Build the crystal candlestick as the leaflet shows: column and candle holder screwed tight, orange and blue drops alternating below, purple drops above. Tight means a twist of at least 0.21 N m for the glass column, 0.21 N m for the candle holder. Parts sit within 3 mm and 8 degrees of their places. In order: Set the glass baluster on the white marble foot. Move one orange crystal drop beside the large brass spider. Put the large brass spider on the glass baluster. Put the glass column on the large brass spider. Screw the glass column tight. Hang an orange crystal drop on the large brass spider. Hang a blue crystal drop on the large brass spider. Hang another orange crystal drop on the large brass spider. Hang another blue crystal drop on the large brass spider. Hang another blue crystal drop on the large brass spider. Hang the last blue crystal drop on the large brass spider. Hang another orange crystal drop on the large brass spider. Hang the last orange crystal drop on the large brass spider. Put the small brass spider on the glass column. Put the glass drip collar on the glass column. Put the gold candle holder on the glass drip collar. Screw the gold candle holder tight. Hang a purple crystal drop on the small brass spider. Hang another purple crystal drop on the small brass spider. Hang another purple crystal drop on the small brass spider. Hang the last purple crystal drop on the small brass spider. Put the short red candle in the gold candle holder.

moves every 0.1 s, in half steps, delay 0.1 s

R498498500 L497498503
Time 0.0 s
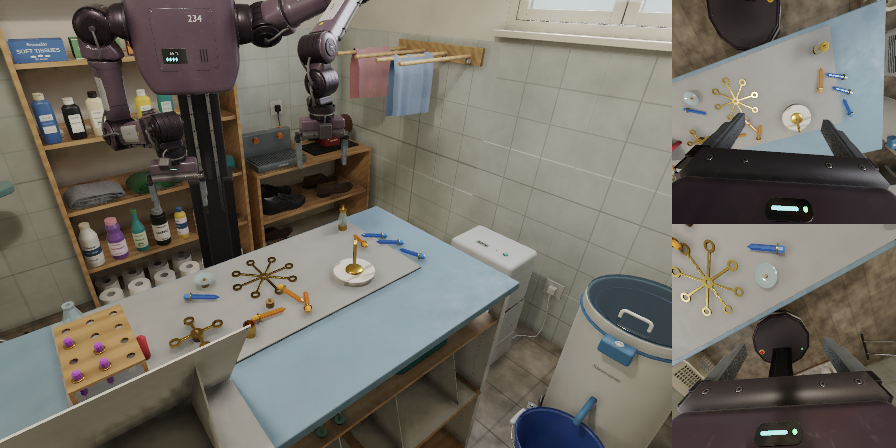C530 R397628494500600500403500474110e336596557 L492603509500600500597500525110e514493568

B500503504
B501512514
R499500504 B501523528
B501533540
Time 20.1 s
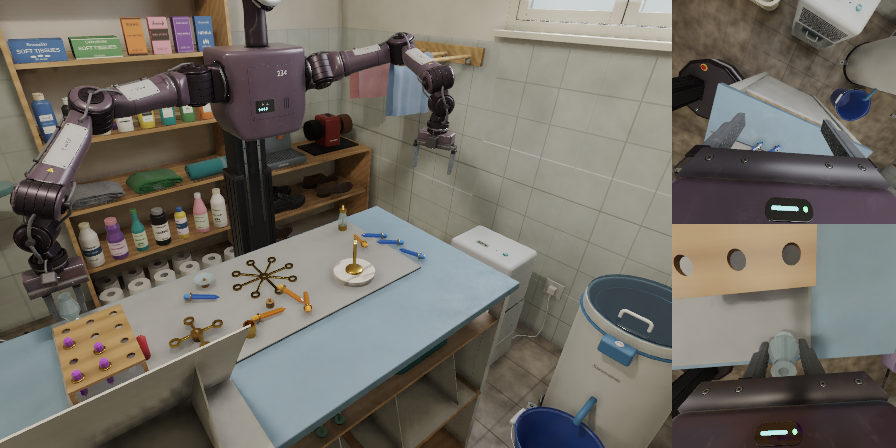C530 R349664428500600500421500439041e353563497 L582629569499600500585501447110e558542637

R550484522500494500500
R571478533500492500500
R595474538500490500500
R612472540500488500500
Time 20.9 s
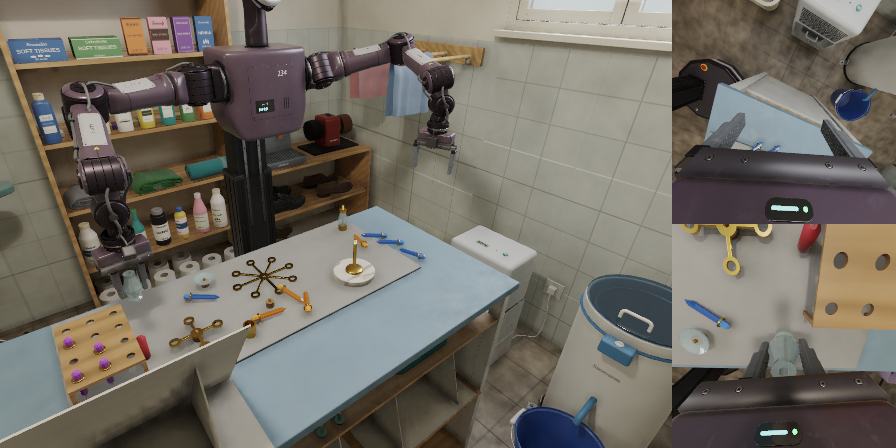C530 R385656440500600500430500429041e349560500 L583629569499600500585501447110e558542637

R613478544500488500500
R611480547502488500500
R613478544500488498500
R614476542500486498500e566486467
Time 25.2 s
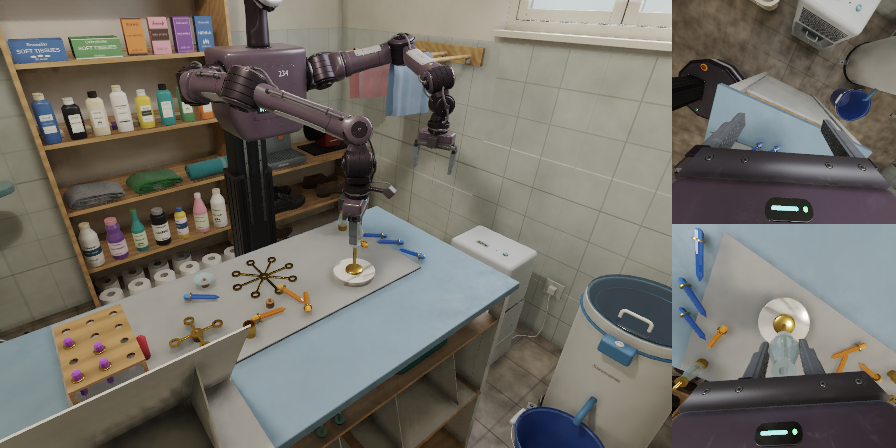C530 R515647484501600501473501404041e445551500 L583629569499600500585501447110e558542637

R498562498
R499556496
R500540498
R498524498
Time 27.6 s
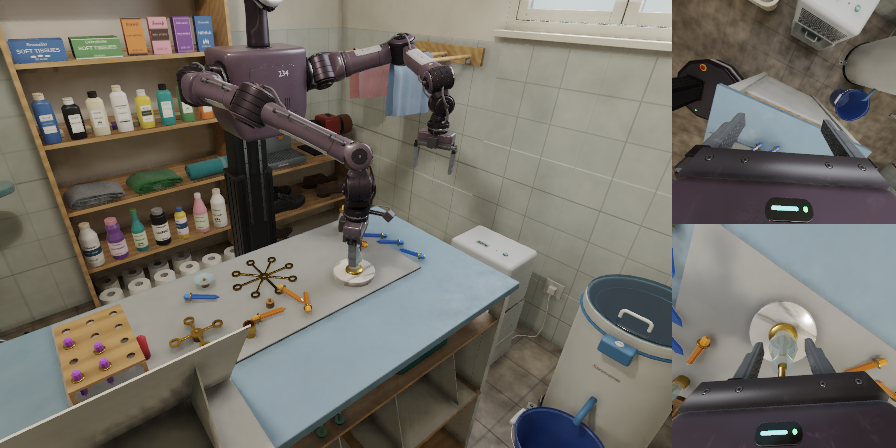C530 R515660483500600500474500404058e448560502 L583629569500600500585500447110e558542637

R484408491500504502500
R469406482503508505463
R444450461506514509500
R422504444507520513500
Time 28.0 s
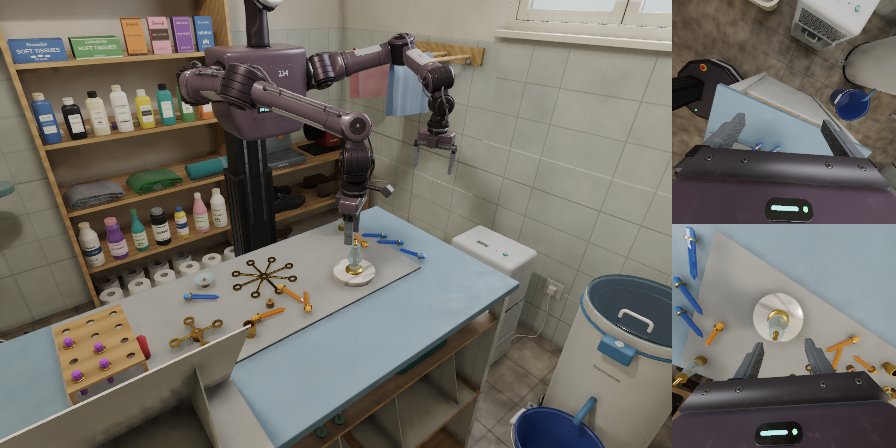C530 R511642480498600501469501405058e444549499 L583629569500600500585500447110e558542637

R408530439507520513500e477516481
R402534440507520513500e475514481
R401538444505520513500
R407542449503518514500
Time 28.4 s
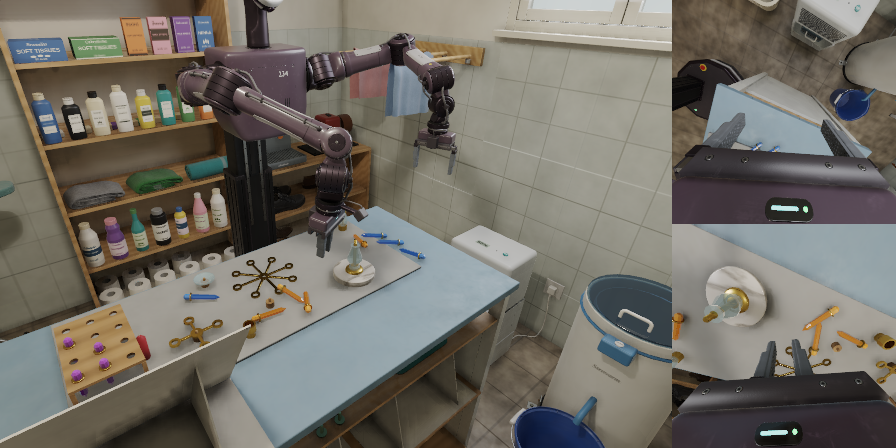C530 R491648467489599508454502411021e436550494 L583629569500600500585500447110e558542637

R420544456503516512500
R438544463502514510500
R462538476502510508500
R479528490
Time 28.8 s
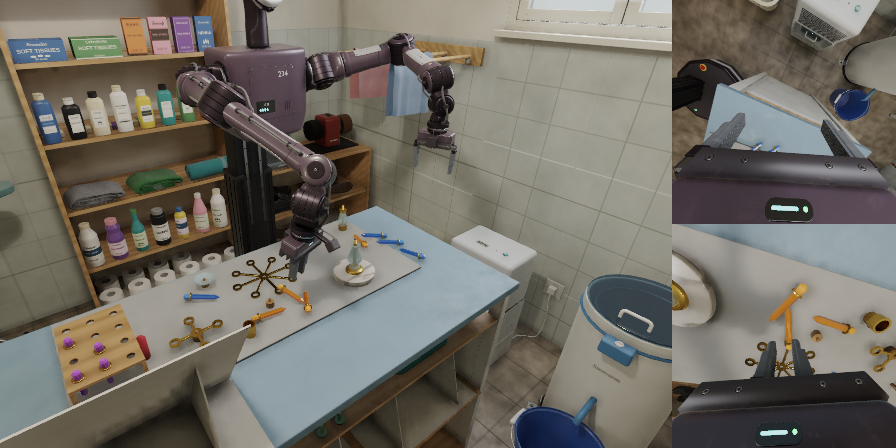C530 R475658458482598512444500417021e433558491 L583629569500600500585500447110e558542637

R489516498500502502500
R492508500
hold
R495500503
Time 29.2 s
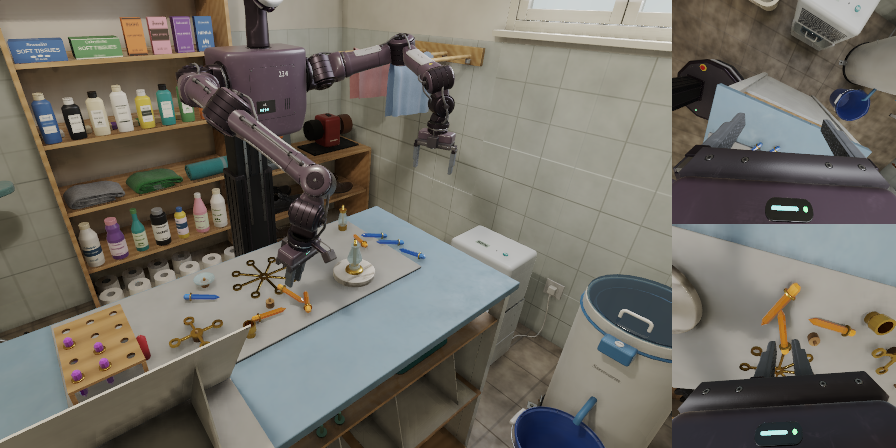C530 R474662456481597513443500418021e435562492 L583629569500600500585500447110e558542637

hold
hold
R495508503
R491520504
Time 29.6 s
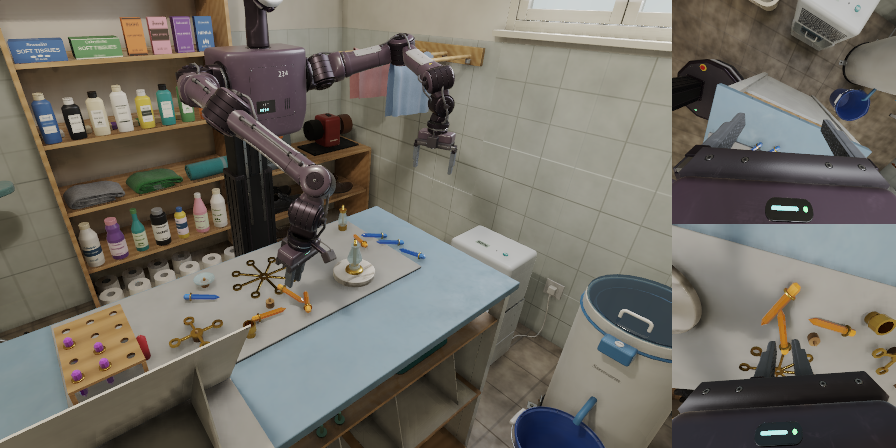C530 R474662457481597513443500418021e435562492 L583629569500600500585500447110e558542637

R487536507
R486544509
R488538509500500498500
R489526507
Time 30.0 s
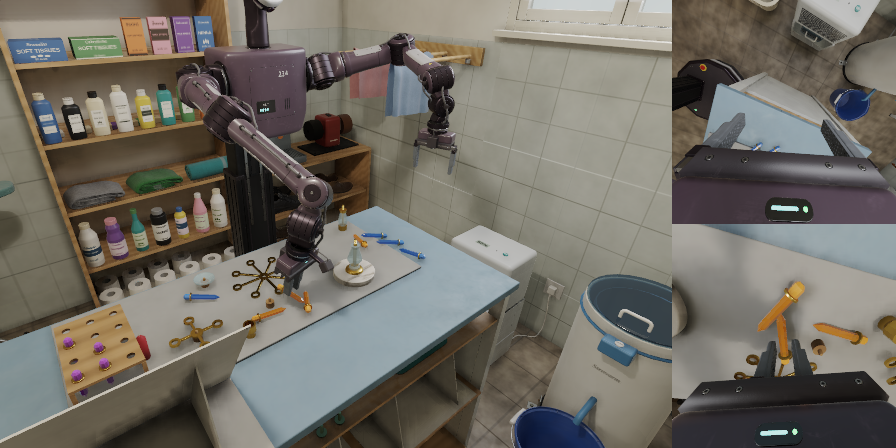C530 R472670458481597513443500418021e435566492 L583629569500600500585500447110e558542637

R491516506
R493508504
hold
hold
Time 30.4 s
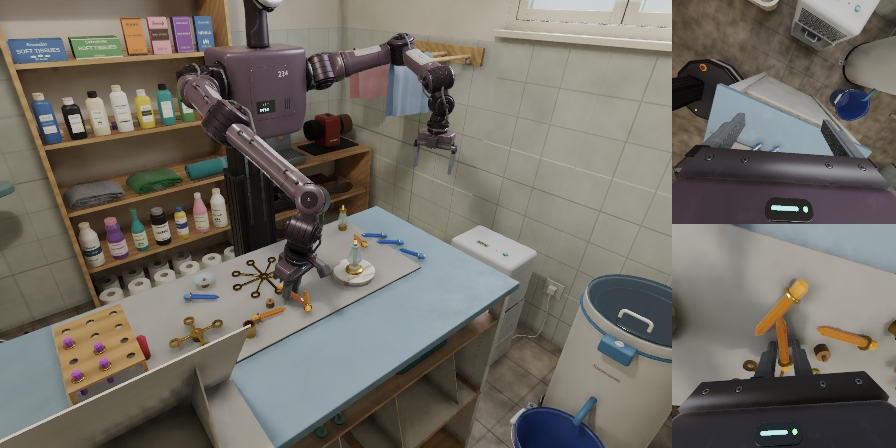C530 R471674458481597513443500418021e434569492 L583629569500600500585500447110e558542637

R496498501500500500486
hold
R495498503
hold
hold
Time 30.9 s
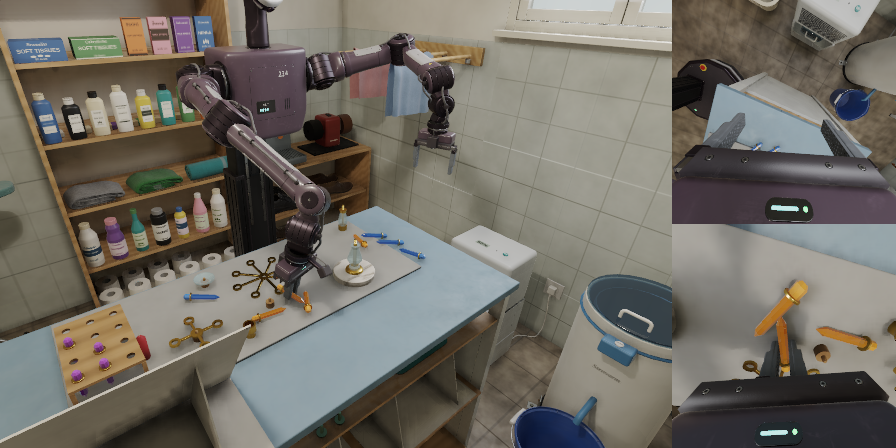C530 R472674458481597513443500418012e434569492 L583629569500600500585500447110e558542637

R491486504
R485476507
R484470510
R484472510
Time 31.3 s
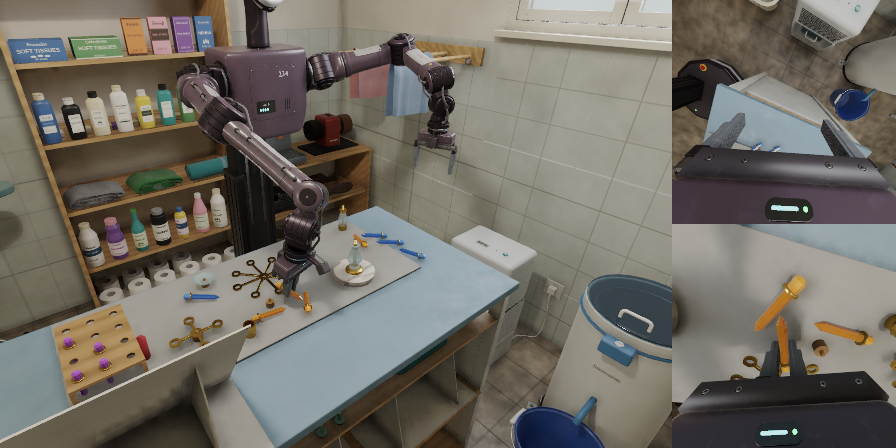C530 R470671459481597513443500418012e431566490 L583629569500600500585500447110e558542637

R487478507
R491488504
hold
R497498503
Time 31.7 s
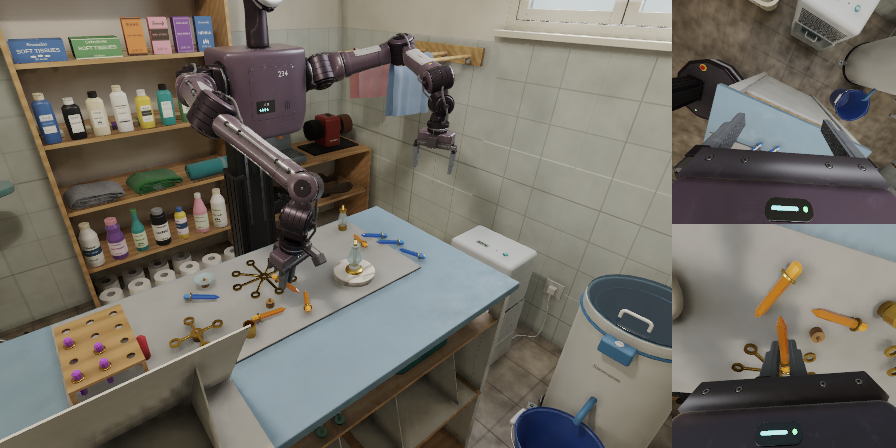C530 R468667460481597513443500418012e427562488 L583629569500600500585500447110e558542637

hold
hold
hold
R501500512500496498500
